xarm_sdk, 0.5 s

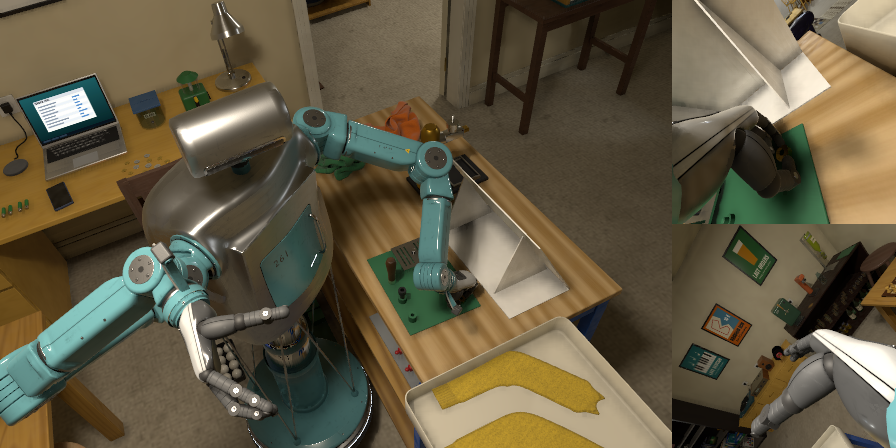R 408 -357 641, 93 37 0, 35 -89 -29, 96, tips 15 -12 123, 21 106 124, 4 106 125. L 457 237 6, 0 0 -100, -34 -94 0, 8, tips 18 -30 106, 18 -63 108, 6 -43 68. Base. Camera 695 -556 1223, -42 54 -73, 85 51 -11
right.set_servo_cartesian([408.4, -357.4, 641.4, -89.7, -73.1, -68.7])
right.set_gripper_position(850)
right.move_thumb(15.0, -11.9, 123.1)
right.move_index(21.2, 105.6, 124.3)
right.move_middle(4.0, 106.2, 125.3)
left.set_servo_cartesian([457.0, 237.5, 6.3, -179.9, 0.0, -19.7])
left.set_gripper_position(70)
left.move_thumb(17.6, -30.2, 106.3)
left.move_index(17.7, -62.7, 107.8)
left.move_middle(6.2, -43.5, 68.5)
base.move(0.0, 0.0, 0.0)

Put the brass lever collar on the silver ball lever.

right.set_servo_cartesian([408.3, -357.4, 641.4, -89.6, -73.1, -68.7])
left.set_servo_cartesian([457.4, 237.5, 27.4, -179.9, -0.1, -19.7])
left.set_gripper_position(0)
left.move_thumb(17.6, -32.6, 105.0)
left.move_index(18.7, -57.8, 105.8)
left.move_middle(6.2, -44.5, 63.7)
base.move(-0.1, -0.1, 0.0)
